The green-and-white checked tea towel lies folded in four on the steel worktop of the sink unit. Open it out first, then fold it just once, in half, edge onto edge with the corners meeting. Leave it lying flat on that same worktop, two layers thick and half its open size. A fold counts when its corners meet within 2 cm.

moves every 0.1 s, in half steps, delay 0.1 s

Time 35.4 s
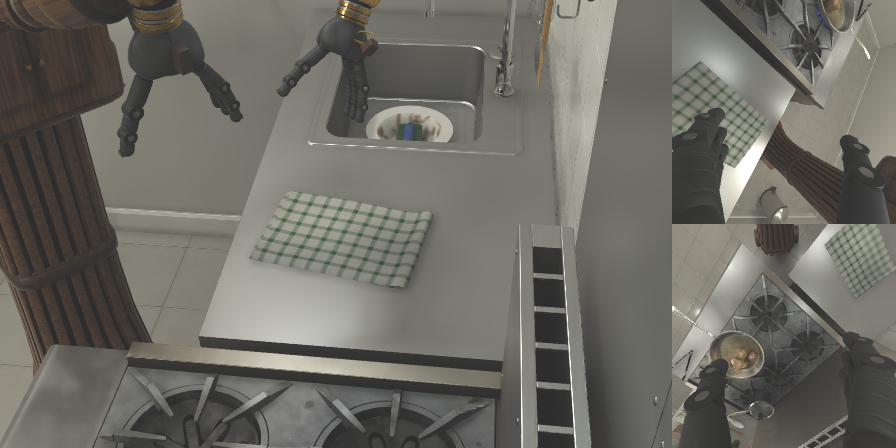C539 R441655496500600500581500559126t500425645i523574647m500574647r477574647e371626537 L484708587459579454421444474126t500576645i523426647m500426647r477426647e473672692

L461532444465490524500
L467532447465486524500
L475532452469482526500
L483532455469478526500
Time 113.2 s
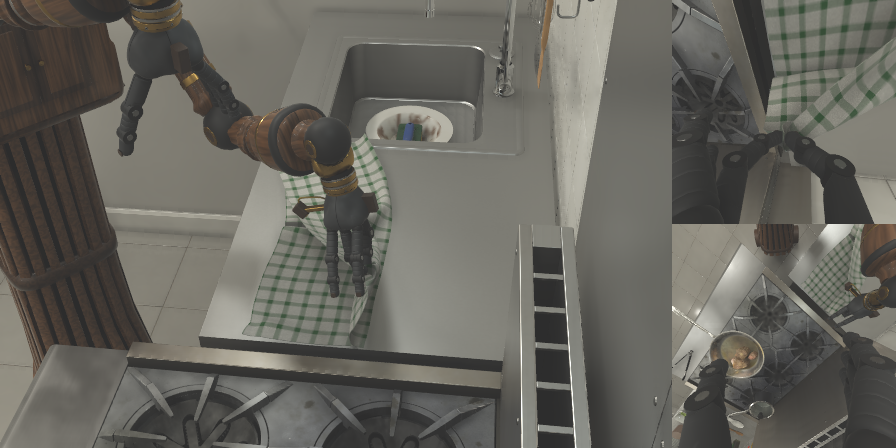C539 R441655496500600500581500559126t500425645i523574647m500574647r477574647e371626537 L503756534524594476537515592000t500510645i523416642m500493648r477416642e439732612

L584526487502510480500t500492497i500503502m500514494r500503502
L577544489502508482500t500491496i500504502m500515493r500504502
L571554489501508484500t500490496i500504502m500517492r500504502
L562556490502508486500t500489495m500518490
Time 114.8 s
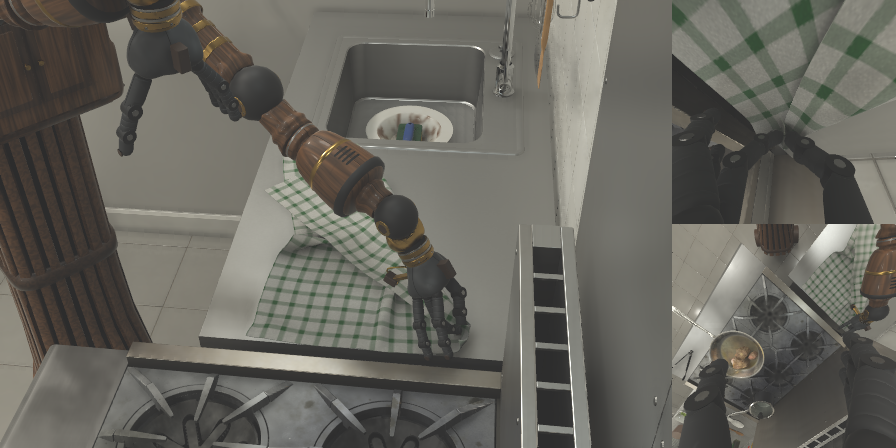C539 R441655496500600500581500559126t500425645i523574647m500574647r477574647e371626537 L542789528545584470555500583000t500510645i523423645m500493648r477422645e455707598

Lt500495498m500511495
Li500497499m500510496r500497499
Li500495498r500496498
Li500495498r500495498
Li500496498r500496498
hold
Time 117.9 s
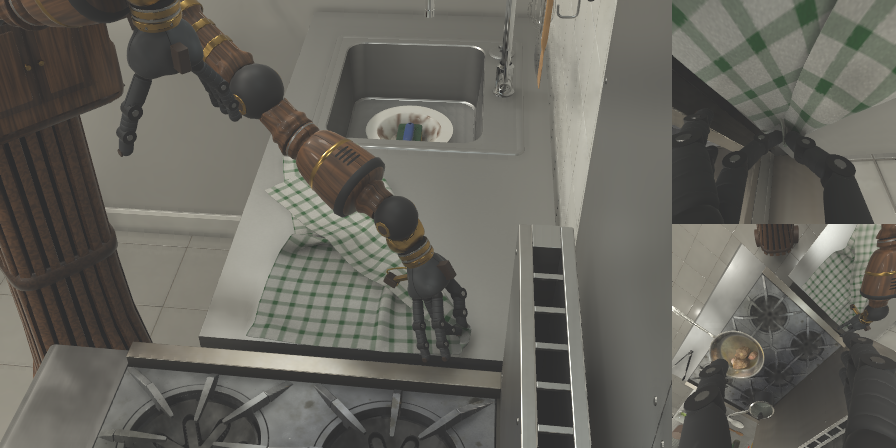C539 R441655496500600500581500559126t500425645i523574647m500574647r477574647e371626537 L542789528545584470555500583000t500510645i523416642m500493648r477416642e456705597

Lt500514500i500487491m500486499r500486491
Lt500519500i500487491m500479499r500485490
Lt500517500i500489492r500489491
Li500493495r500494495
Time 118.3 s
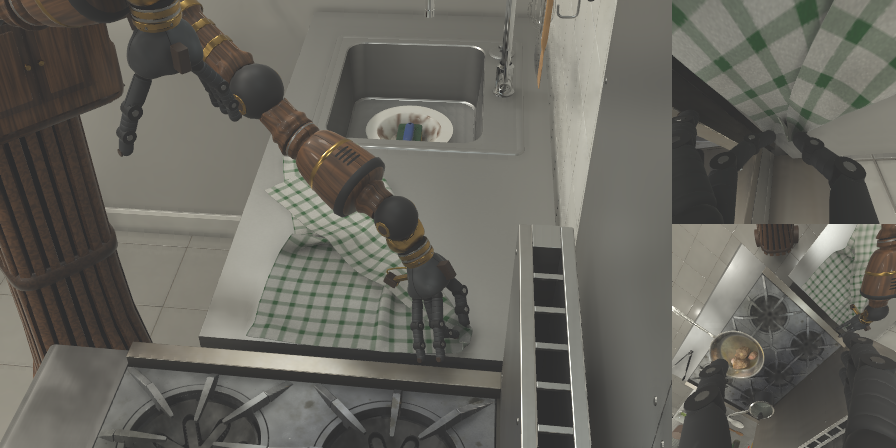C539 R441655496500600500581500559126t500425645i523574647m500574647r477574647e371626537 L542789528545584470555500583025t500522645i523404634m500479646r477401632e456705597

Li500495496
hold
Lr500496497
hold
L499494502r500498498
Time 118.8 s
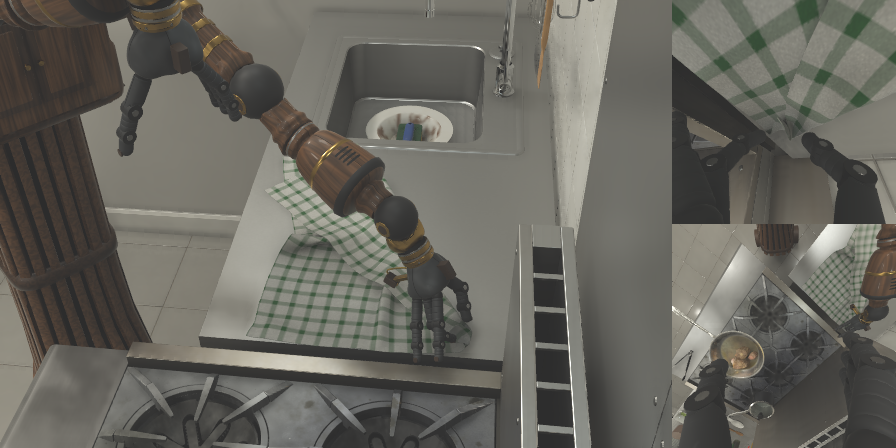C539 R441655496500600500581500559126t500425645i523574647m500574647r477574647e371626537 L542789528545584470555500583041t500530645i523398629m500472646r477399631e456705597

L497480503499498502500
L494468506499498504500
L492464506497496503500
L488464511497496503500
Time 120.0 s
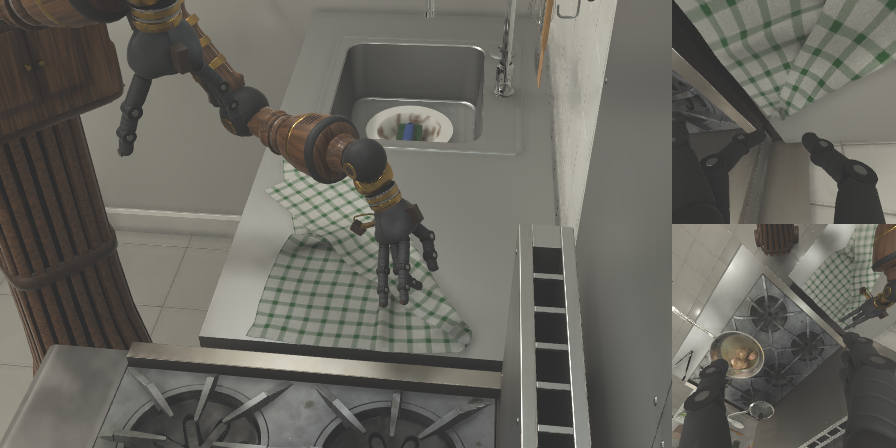C539 R441655496500600500581500559126t500425645i523574647m500574647r477574647e371626537 L526769544542585468553506585041t500530645i523398629m500471646r477397629e445734626

L437488578
L438494581501498503500
L440498584503496503500
L440500584506496502500
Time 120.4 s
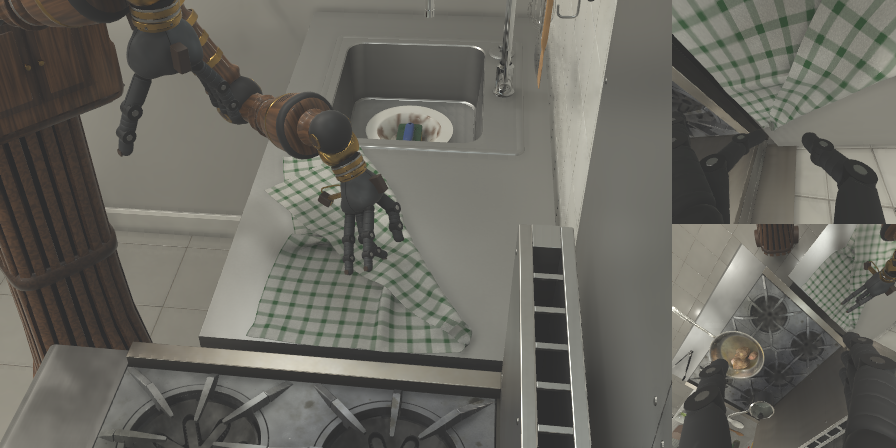C539 R441655496500600500581500559126t500425645i523574647m500574647r477574647e371626537 L511765561542585467552507585041t500530645i523398629m500471646r477397629e440740648

L440502584506496502500
L440502582507494504500
L443502580508492507500
L446504575506490506500
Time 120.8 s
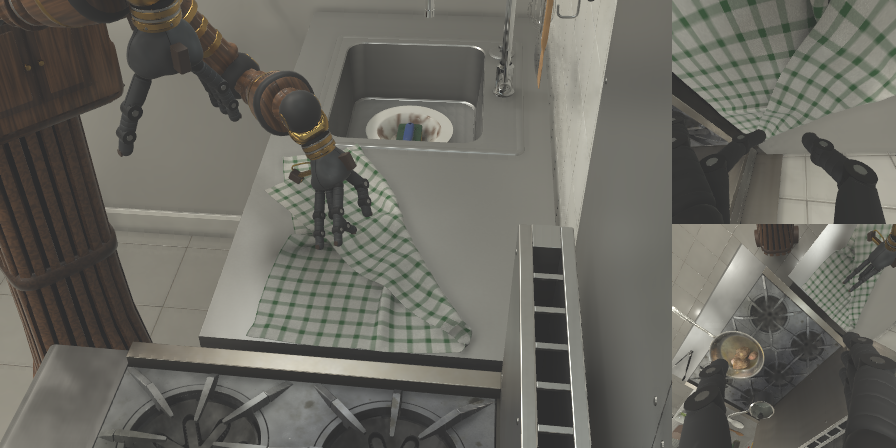C539 R441655496500600500581500559126t500425645i523574647m500574647r477574647e371626537 L498765579542587473549504587041t500530645i523398629m500471646r477397629e438738670

L453508569504488508500
L461508557503486509500
L466508548501484511500
L468508540498482512500
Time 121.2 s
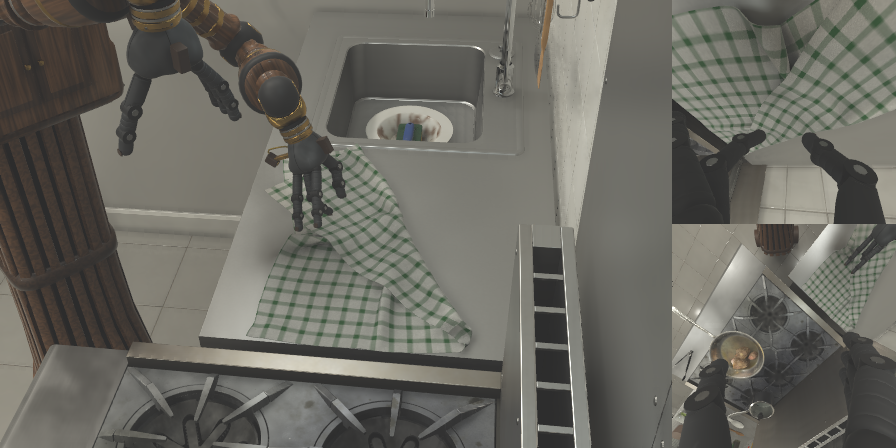C539 R441655496500600500581500559126t500425645i523574647m500574647r477574647e371626537 L487767595539590479541504591041t500530645i523398629m500471646r477397629e440729688

L471508539498478512500
L471508537498476512500
L471510537498476514500
L469510536498476514500
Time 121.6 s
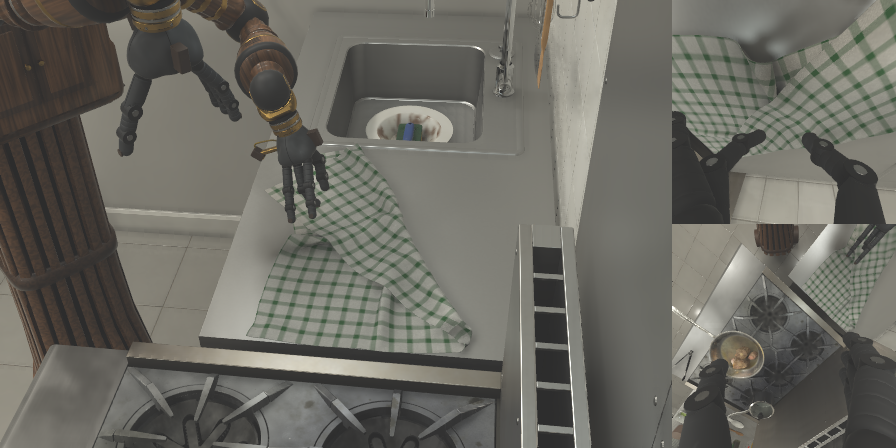C539 R441655496500600500581500559126t500425645i523574647m500574647r477574647e371626537 L480769603534592483525508596041t500530645i523398629m500471646r477397629e443720697

L471510537500474515500
L472510535501472515500
L472510535501472515500
L472510535502474513500
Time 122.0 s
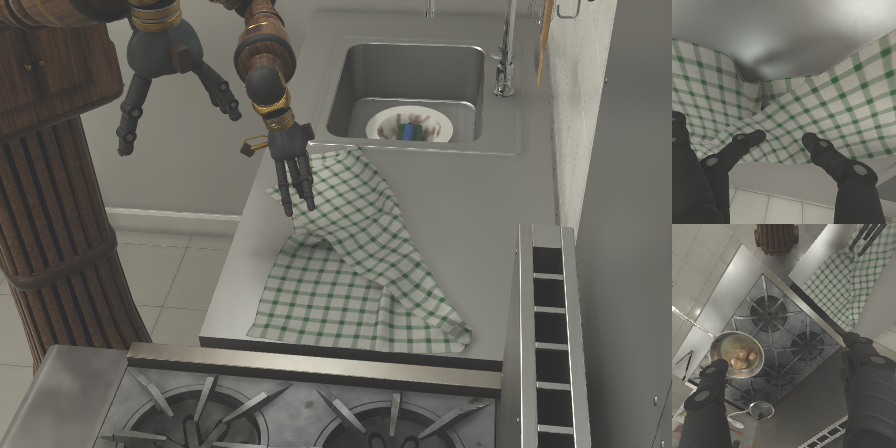C539 R441655496500600500581500559126t500425645i523574647m500574647r477574647e371626537 L473771612527596489504510599041t500530645i523398629m500471646r477397629e448710703

L471510537504474514500
L469510536504474514500
L469510536505474512500
L472510535506474513500
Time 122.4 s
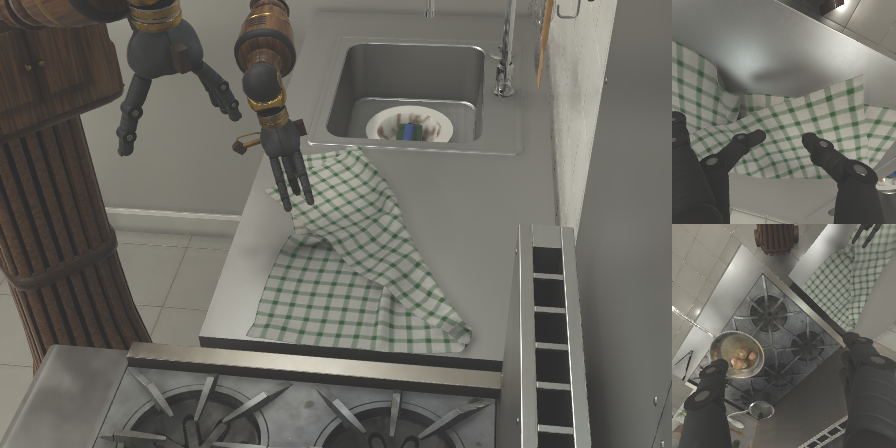C539 R441655496500600500581500559126t500425645i523574647m500574647r477574647e371626537 L467774620519598496483508598041t500530645i523398629m500471646r477397629e453699706

L472510535506474513500
L472512535507476511500
L475514532505478510500
L478516529501476511500
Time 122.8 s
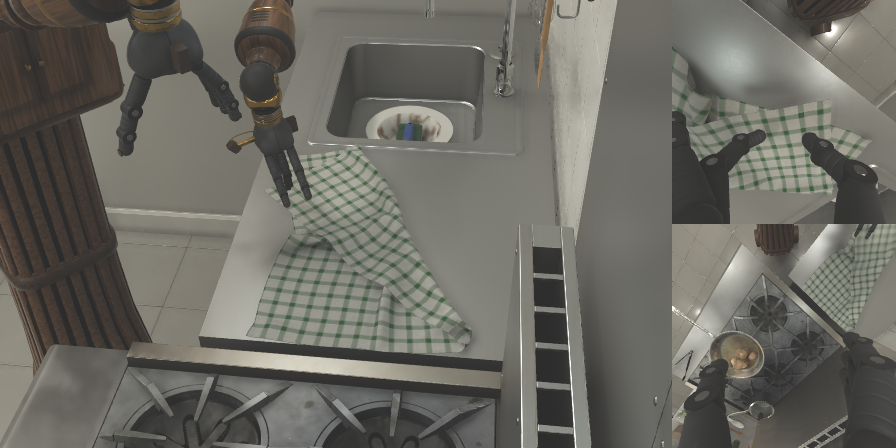C539 R441655496500600500581500559126t500425645i523574647m500574647r477574647e371626537 L460776628510599503464501593041t500530645i523398629m500471646r477397629e457690707

L482524524499472510500
L489534515494470511500
L493534510491474510500
L496520507494486504500
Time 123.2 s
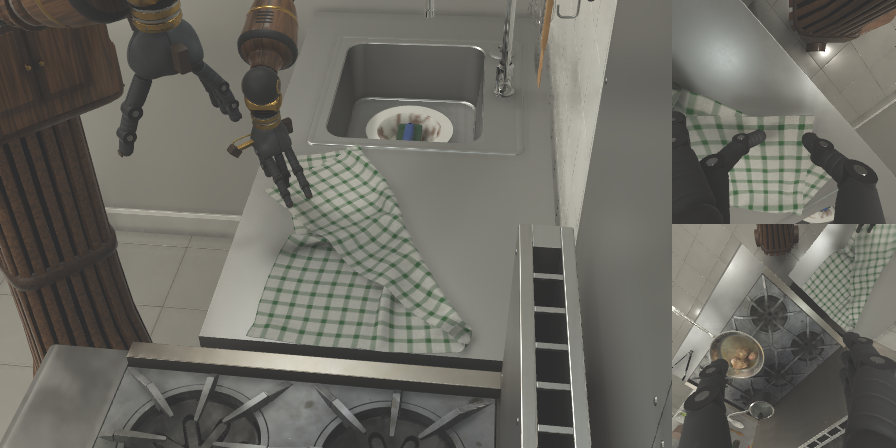C539 R441655496500600500581500559126t500425645i523574647m500574647r477574647e371626537 L456782633502600503445499584041t500530645i523398629m500471646r477397629e460683706

hold
hold
L501498498500500500500
L499504502
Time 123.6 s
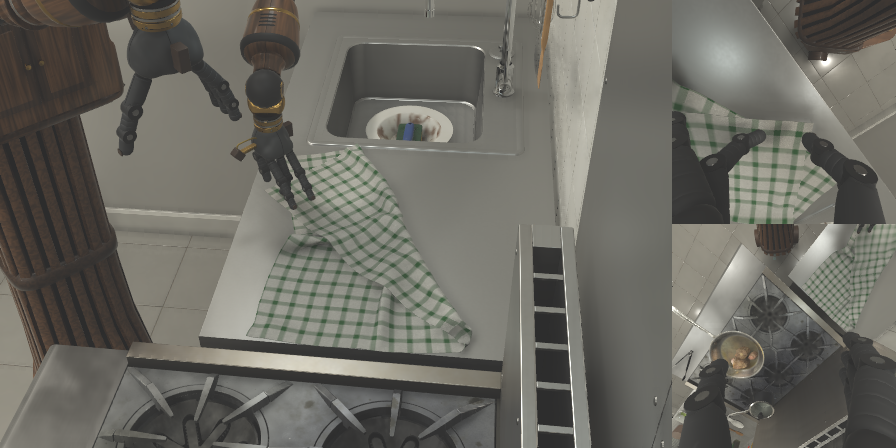C539 R441655496500600500581500559126t500425645i523574647m500574647r477574647e371626537 L456785633500600501440499580041t500530645i523398629m500471646r477397629e460682707

L499522510
L498534514
L497530510
L499522504
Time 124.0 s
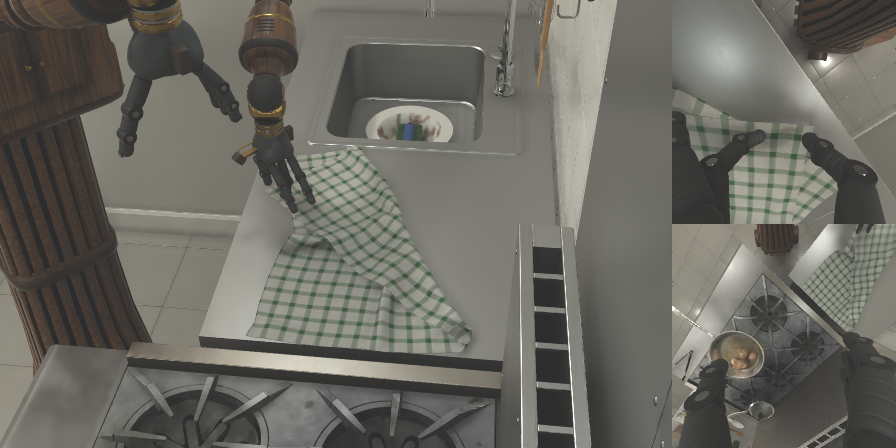C539 R441655496500600500581500559126t500425645i523574647m500574647r477574647e371626537 L456789635499600501440499580041t500530645i523398629m500471646r477397629e453690711

L500518500
L500516500
L500510500
Lm500499501
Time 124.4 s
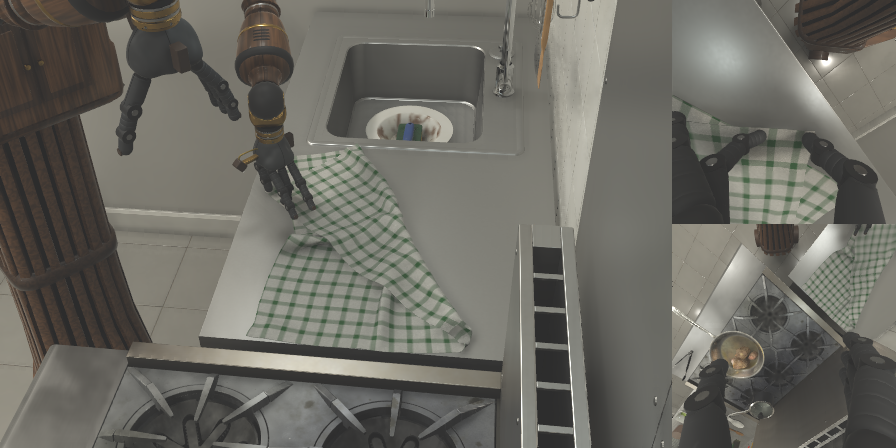C539 R441655496500600500581500559126t500425645i523574647m500574647r477574647e371626537 L456793635500600500440500580040t500530645i523398629m500472646r477397629e445699712

hold
Lt500500501m500498502
Lt500496501m500503502
L499508502m500503501
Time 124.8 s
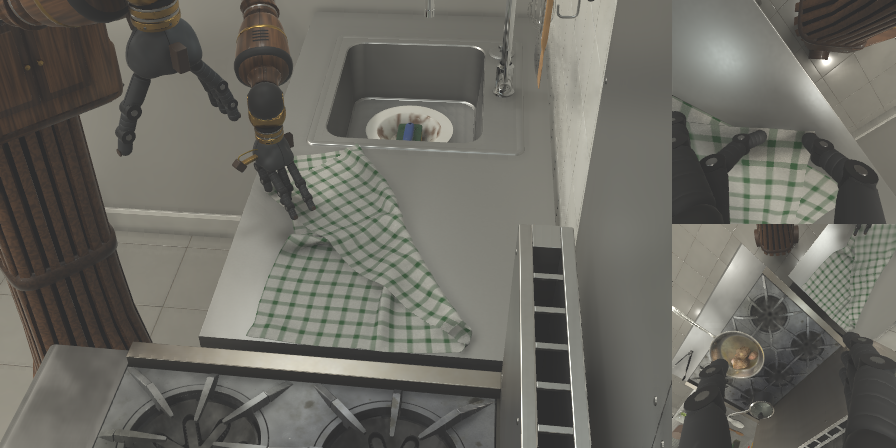C539 R441655496500600500581500559126t500425645i523574647m500574647r477574647e371626537 L455793635500600500440500580040t500530644i523398629m500472645r477397629e445700712

L499510502t500495500m500504501
Lt500495500m500504501
Lt500495500
Lt500495500m500503501
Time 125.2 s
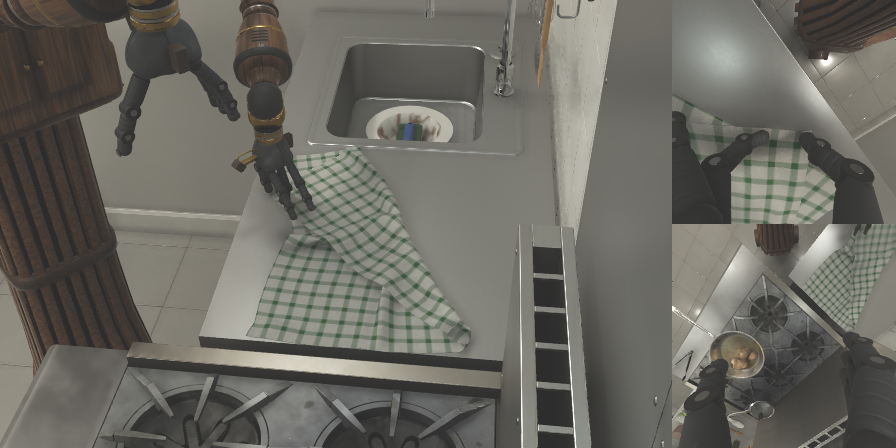C539 R440655496500600500581500559126t500425645i523574647m500574647r477574647e371626537 L455793635500600501440500580032t500526645i523398629m500476646r477397629e444700712

Lt500495500m500503501
Lt500496500m500503501
Lt500496500m500503501
Lt500496500m500503501
Lm500503501
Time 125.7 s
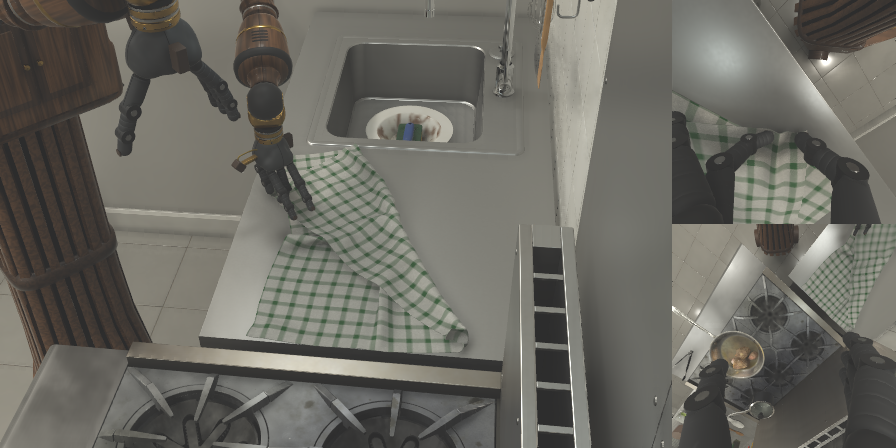C539 R441655496500600500581500559126t500425645i523574647m500574647r477574647e371626537 L455793635500600501440499580021t500521644i523398629m500482646r477397629e444700712

Lt500496500m500503501
Lt500502500
Lt500503501m500502501
Lm500502501
hold
Lm500502501
hold
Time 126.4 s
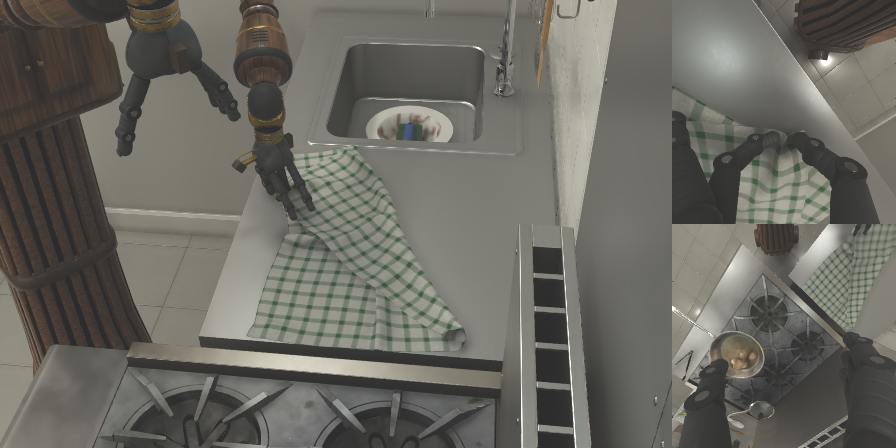C539 R441655496500600500581500559126t500425645i523574647m500574647r477574647e371626537 L455793635500600501440499580012t500519644i523398629m500489645r477397629e444700712

Lm500502501
hold
Lm500502501
hold
Lm500502501
hold
Lm500502501
hold
Lm500502501
L501500504502500501500
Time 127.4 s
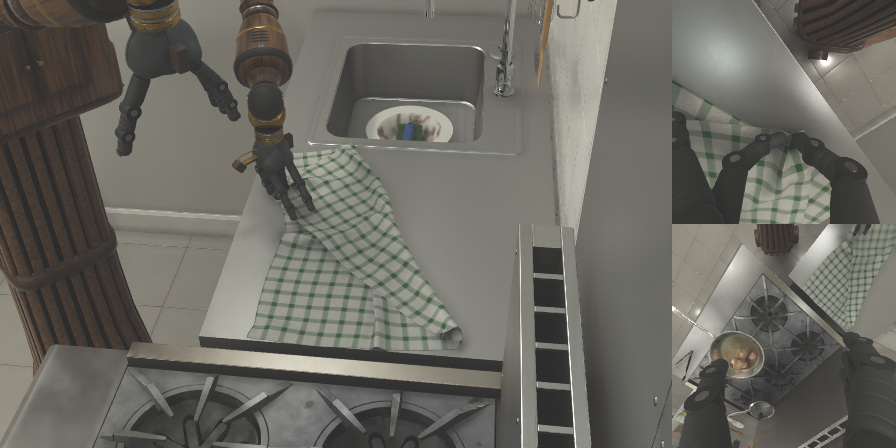C539 R441655496500600500581500559126t500425645i523574647m500574647r477574647e371626537 L455793635500600501440499580005t500519644i523398629m500496645r477397629e444701712

L501484504506500500500m500502501
L506468502509502499500m500503501
L515456500512506495500t500495499m500505498r500501501
L525452502515508492500t500486495i500505504m500517490r500505504
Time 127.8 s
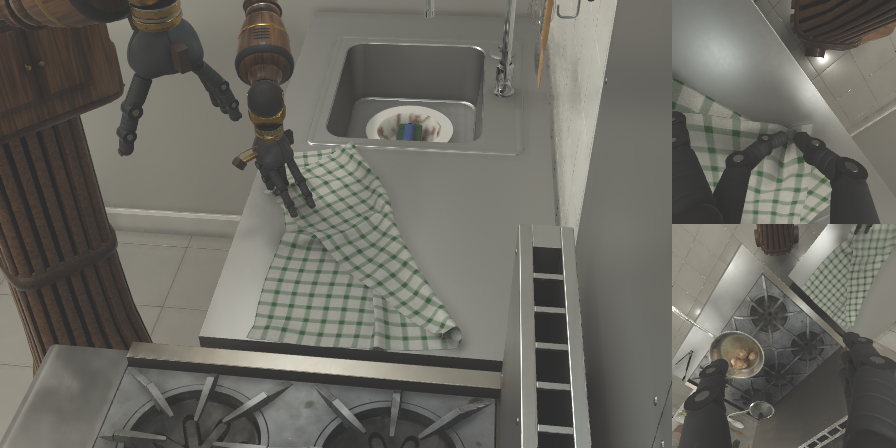C539 R441655497500600500581500559126t500425645i523574647m500574647r477574647e371626537 L456789636500600505441496580005t500521645i523398629m500498646r477397629e448698711

L534450505516510488500t500495500i500499500m500501500r500501500
L530460505514508490500t500497501r500499499
L515482505m500493503
Lt500496500
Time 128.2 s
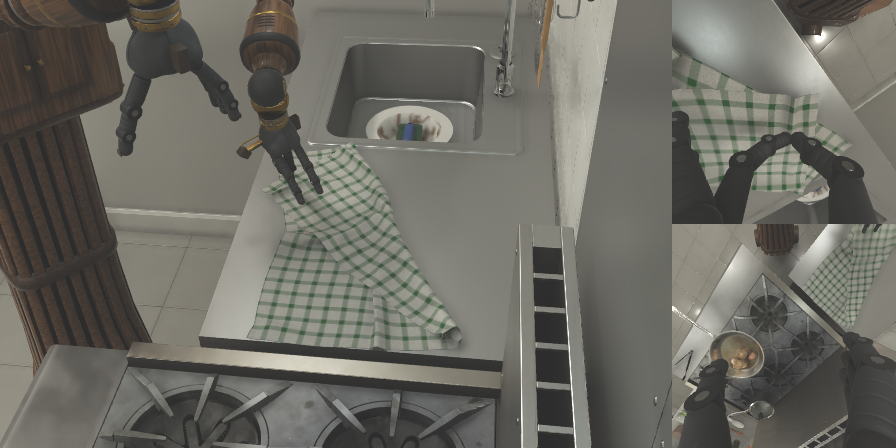C539 R441655496500600500581500559126t500425645i523574647m500574647r477574647e371626537 L462779636508598516445491583000t500517645i523399630m500501645r477399630e456691707

Lt500495500
Lt500495500
Lt500495500
L498500499t500501500m500493500
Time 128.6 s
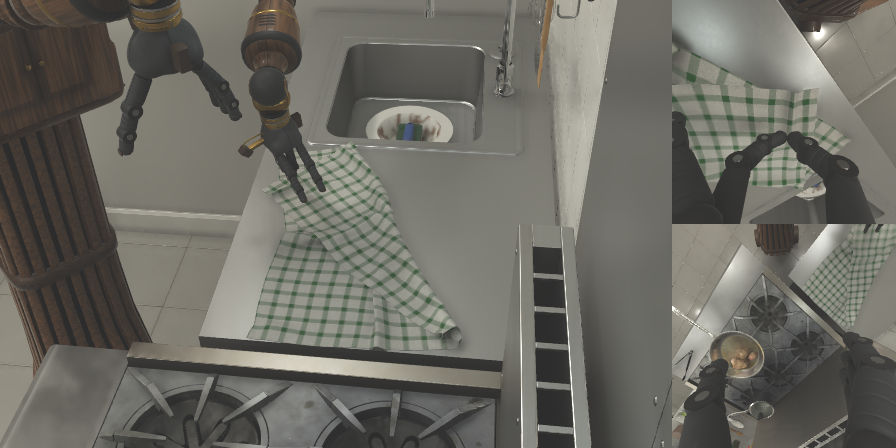C539 R441655496500600500581500559126t500425645i523574647m500574647r477574647e371626537 L463779637508598516445491583000t500512645i523397629m500496647r477397629e456690707

L488504498495498503500t500510500m500485500
L475508498491496503500t500518500m500479500
L468510500488496505500
L470510501487496506500
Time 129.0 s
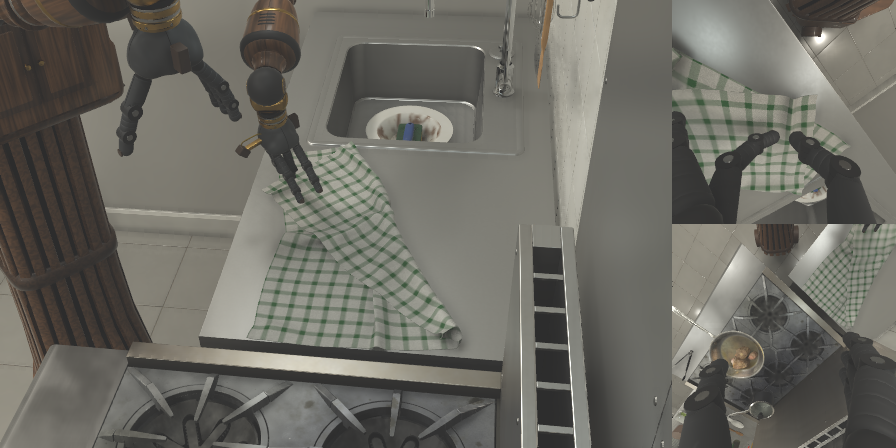C539 R441655496500600500581500559126t500425645i523574647m500574647r477574647e371626537 L460780636506599513444493583016t500518645i523397629m500484647r477397629e458687707

L481508500490496505500e562410451
L489506496492496506500e567412429
L493504496e543444444
hold
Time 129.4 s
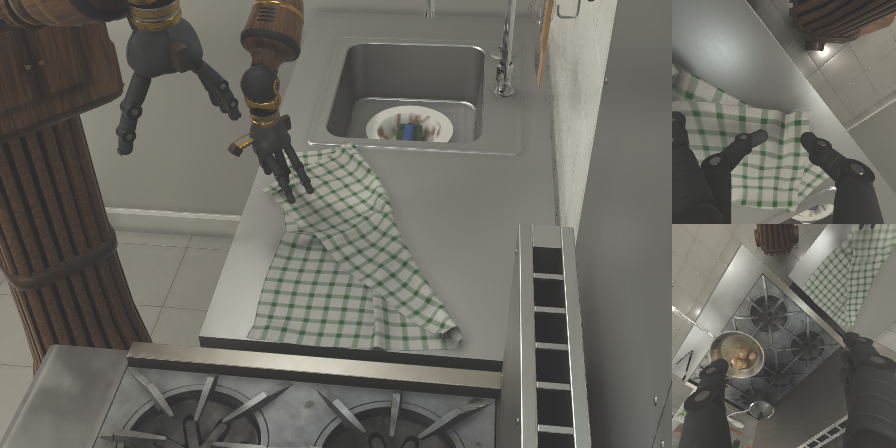C539 R441655497500600500581500559126t500425645i523574647m500574647r477574647e371626537 L455782636503600505442497581037t500528645i523397629m500474647r477397629e470669697

hold
hold
hold
hold
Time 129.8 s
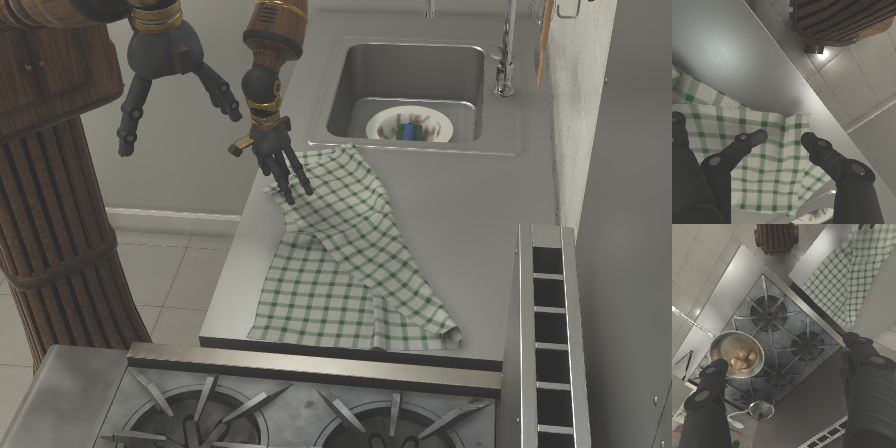C539 R441655496500600500581500559126t500425645i523574647m500574647r477574647e371626537 L455782636502600505442497581038t500529645i523397629m500473647r477397629e472667694

Lt500495500m500505500
Lt500494500m500506500e484520522
Lm500506500e471538539
L497500503t500494500m500506500
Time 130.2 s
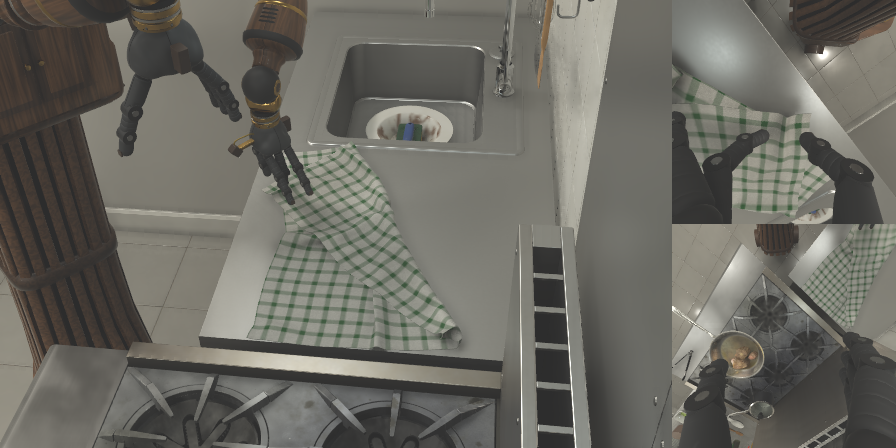C539 R441655496500600500581500559126t500425645i523574647m500574647r477574647e371626537 L455782636502600505442497581032t500526645i523397629m500476647r477397629e471668696

L497500503t500494500m500506500
Lt500494500m500506500
Lt500494500m500506500
Lt500494500m500506500
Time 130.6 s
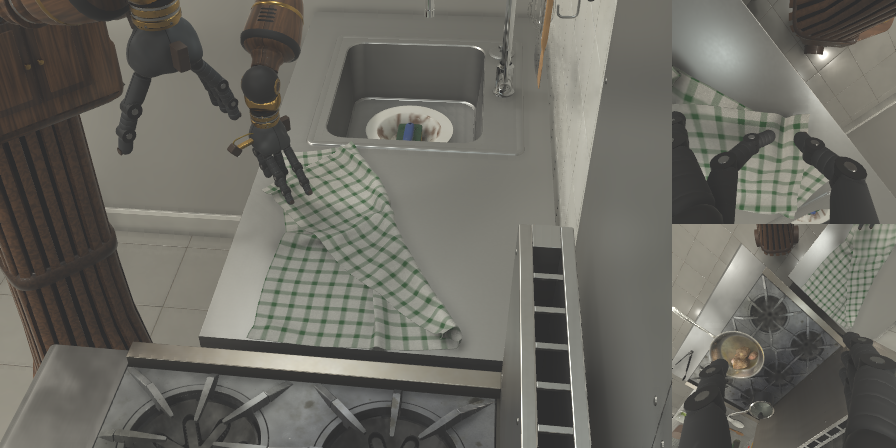C539 R441655497500600500581500559126t500425645i523574647m500574647r477574647e371625537 L455782636502600505442497581019t500520645i523397629m500483647r477397629e467672700

Lt500494500m500507500
Lt500494500m500507500
Lt500494499m500507499
Lt500494500m500506499
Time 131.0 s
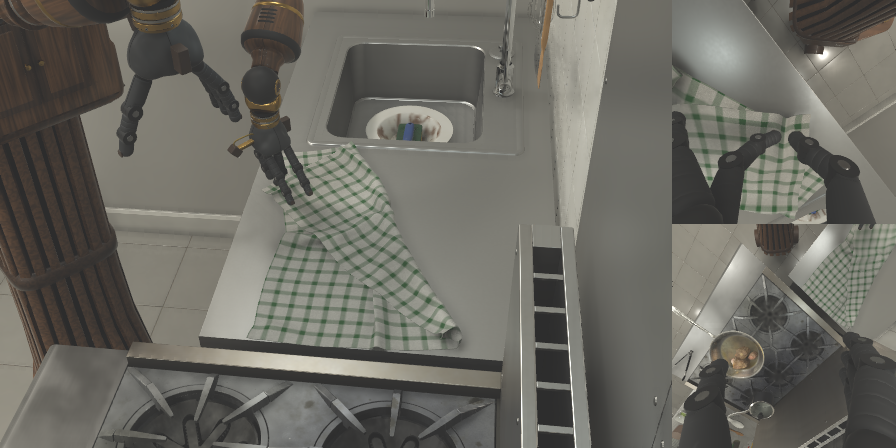C539 R441655496500600500581500559126t500425645i523574647m500574647r477574647e371625537 L455782636502600505442497581005t500513645i523397629m500490647r477397629e468672700

Lt500495500
Lt500497500m500501500
Lt500494497i500502502m500510495r500502502
Lt500496498i500505505m500507497r500506505
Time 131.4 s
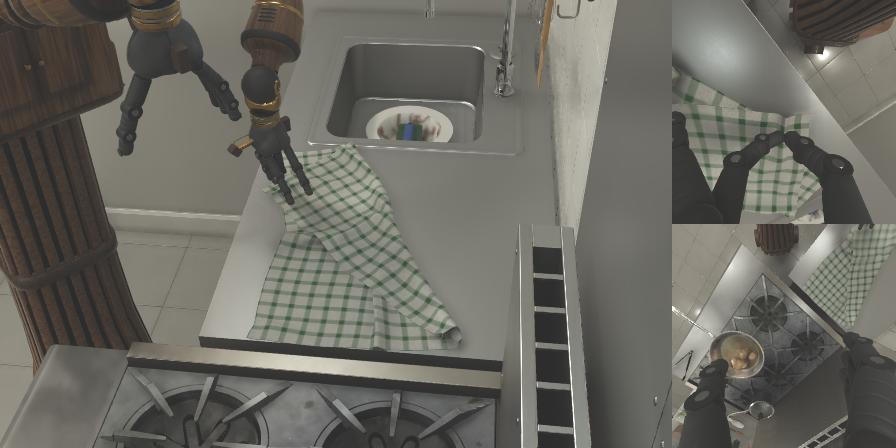C539 R441655496500600500581500559126t500425645i523574647m500574647r477574647e371625537 L455782636502600505442497581000t500509645i523397629m500494647r477397629e468672700

Li500506505r500506505
Lt500497499i500506505r500506505
Lr500506505
Lt500498499i500504503r500505504
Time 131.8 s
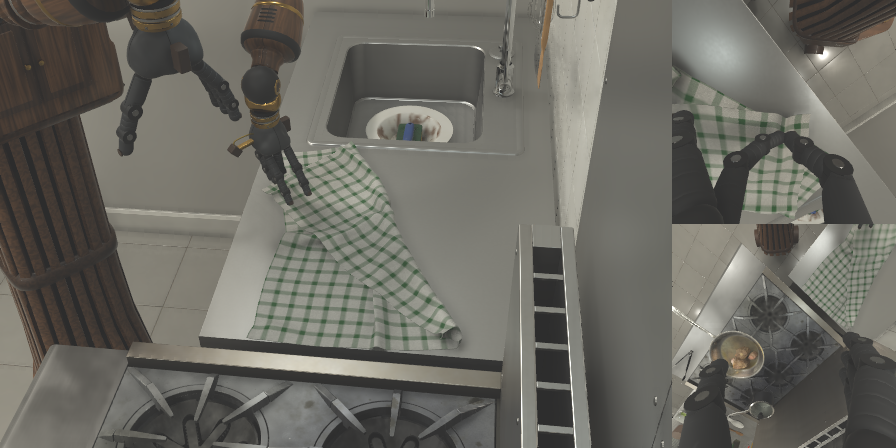C539 R441655496500600500581500559126t500425645i523574647m500574647r477574647e371625537 L455782636502600505442497581000t500508645i523403634m500495647r477403634e468672700

Lr500503502
Li500503502r500501500
Lm500505498
Li500502501r500502501
Li500502501
